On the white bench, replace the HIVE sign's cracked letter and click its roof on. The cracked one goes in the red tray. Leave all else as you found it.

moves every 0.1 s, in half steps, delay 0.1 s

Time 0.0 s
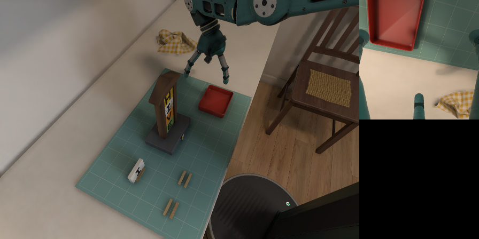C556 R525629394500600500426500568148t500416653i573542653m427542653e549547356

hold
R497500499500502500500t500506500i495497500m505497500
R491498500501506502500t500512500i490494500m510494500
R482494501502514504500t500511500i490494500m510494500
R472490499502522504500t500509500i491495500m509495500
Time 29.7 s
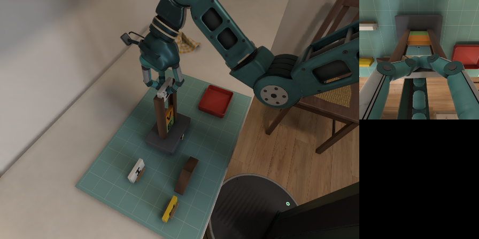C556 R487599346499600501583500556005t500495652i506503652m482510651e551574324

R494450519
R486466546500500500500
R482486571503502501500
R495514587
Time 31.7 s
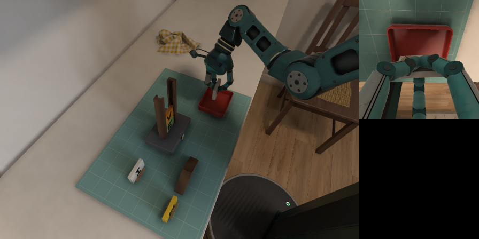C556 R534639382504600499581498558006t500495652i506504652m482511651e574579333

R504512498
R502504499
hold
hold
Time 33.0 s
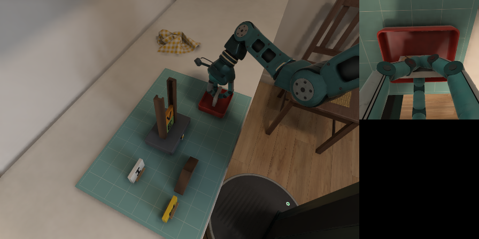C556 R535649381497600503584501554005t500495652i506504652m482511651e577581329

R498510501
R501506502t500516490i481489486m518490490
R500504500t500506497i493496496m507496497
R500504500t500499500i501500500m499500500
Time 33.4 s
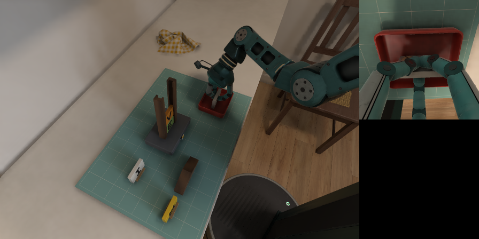C556 R535651381497600503584501554006t500495652i506504652m482511651e577581329

Rt500499500
Rt500498500i501501500m499500500
Rt500498499i501501499m499501499
Rt500493500i505503500m496503500
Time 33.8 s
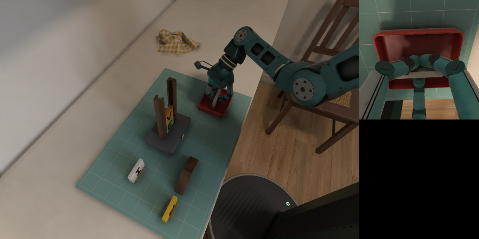C556 R535652381497600503584501554011t500493653i509505653m479512652e577581329

Rt500482499i511506500m489506500
Rt500479500i515509501m485509501
Rt500482500i515509500m486508501
Rm492504500
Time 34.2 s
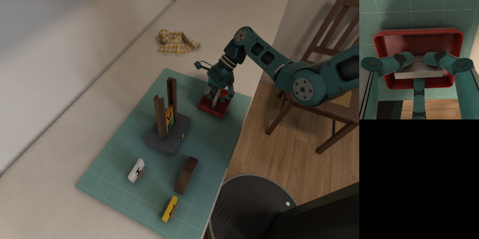C556 R535652381497600503584501554036t500477652i518510652m470517652e577581329

Rm498501500
Rt500499500m502499500
Rm503498500
Rm504498500
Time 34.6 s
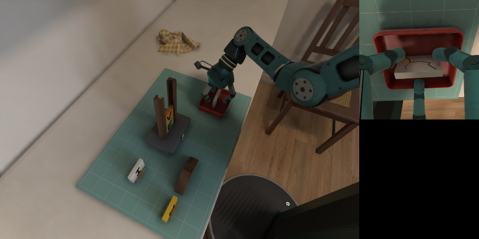C556 R535652381497600503584501554055t500467652i528516652m463521652e577581329

Rm504498500
R498490501m504498500
R498476501m504498500
R497456499m504498500
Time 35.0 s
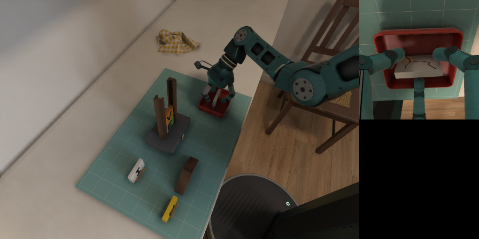C556 R535651381497600503584501554052t500467652i528516652m468519652e577581329

R498438496498500501500
R492424493
R483414486498502501500
R473410483497502504500
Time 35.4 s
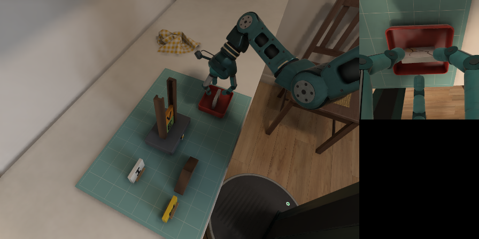C556 R534638380496600503584502554049t500467652i528516652m471517652e578582328

R463408481497502504500
R453412480
R449416477496500502500
R445418470
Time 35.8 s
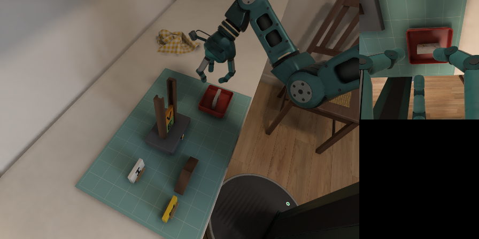C556 R526618376494600502585504552049t500467652i528516652m472516652e574581329

R442422461
R437428455497502499500
R433436452
R430444449
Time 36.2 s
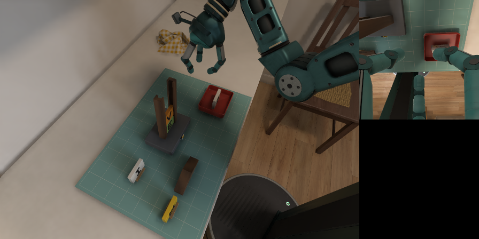C556 R513601368494600501585505552049t500467652i528516652m472516652e566578331

R429450445
R429460440497500499500
R428470434
R428486430
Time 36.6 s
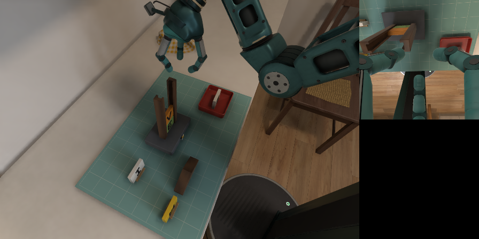C556 R498590356495600499586505551049t500467652i528516652m472516652e555573330

R428502425499498498500
R434516424
R438528427500498500500
R448542428500498500500
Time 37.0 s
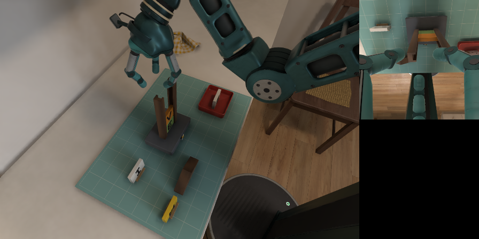C556 R482590340496600499585504552049t500467652i528516652m472516652e546571324

R453550430500496500500
R459562433500496500500
R464574438502498499500
R471584443502498499500
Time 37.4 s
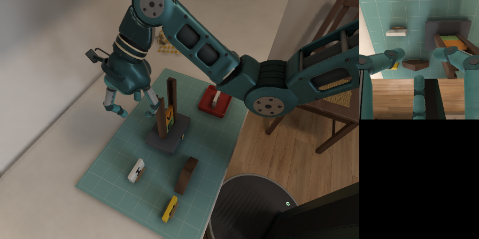C556 R471601324498600499584503554049t500467652i528516652m472516652e544572315

R475590445502498499500
R480592454502498499500
R483592464
R485590472498498501500
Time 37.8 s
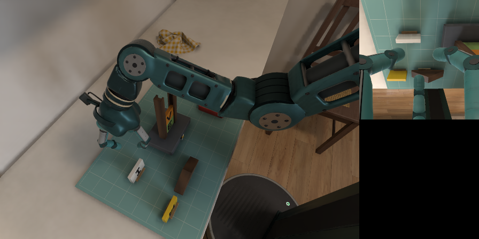C556 R465620312500600500583500555049t500467652i528516652m472516652e544573309

R487584480
R492568489
R497552495
R499534498
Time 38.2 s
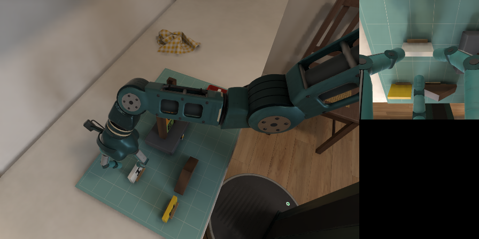C556 R463638307501600500583500556049t500467652i528516652m472516652e541572307

R502520499
R502508499
hold
hold
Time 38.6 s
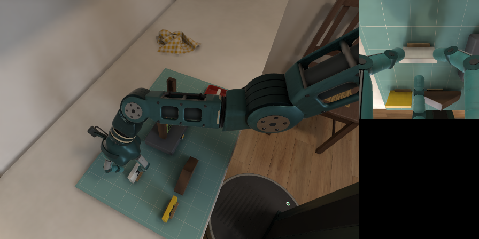C556 R463643307500600500583500556049t500467652i528516652m472516652e541572307

R502512499
R504526498t500503500i498499500m502499500
R504536500t500505500i496498500m504498500
R501540502501500502500t500505500
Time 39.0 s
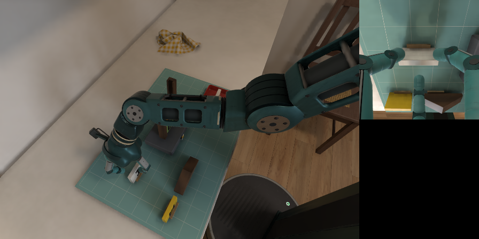C556 R463646306500600500583500556048t500468652i528516652m472516652e541571307

R498532501t500505500i496498500m504498500
R499520498t500505500i496498500m504498500
R500508500t500505500i496498500m504498500
Rt500505500i496498500m504498500
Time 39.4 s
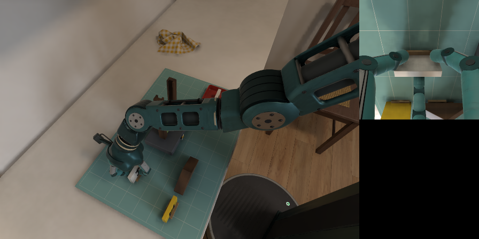C556 R463653306499600500583500556036t500475652i523513652m476514652e538569307

R502500499t500505500i496498500m504498500
Rt500505500i496498500m504498500
Rt500505500i496498500m504498500
Rt500505500i496498500m504498500
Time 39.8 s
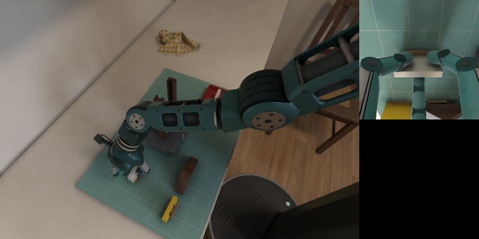C556 R463653306499600500583501556025t500481652i519511652m481511652e538569307

Rt500505500i496498500m504498500
Rt500501500i496498500m500500499
Rt500499500i496498500m500500499
Ri496498500
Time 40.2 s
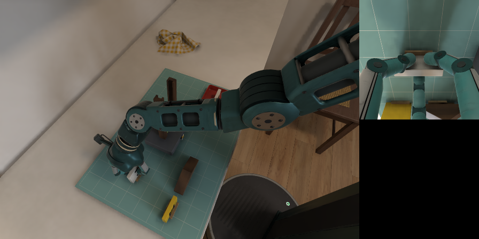C556 R463653306499600500583501556018t500485653i514508652m483510653e538569307

Ri495497500
Ri498499500
Rt500512495i487492492m513492494
Rt500522488i475486481m526485484
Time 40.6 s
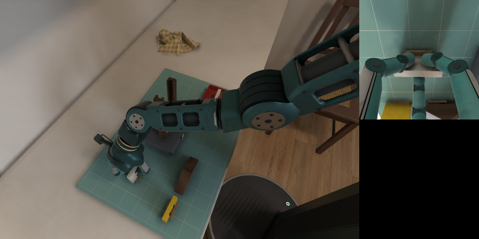C556 R463653306499600500583501556017t500484653i511506653m482511652e538569307

Rt500528481i468481470m534480473
Rt500521485i472484474m535480473
hold
hold
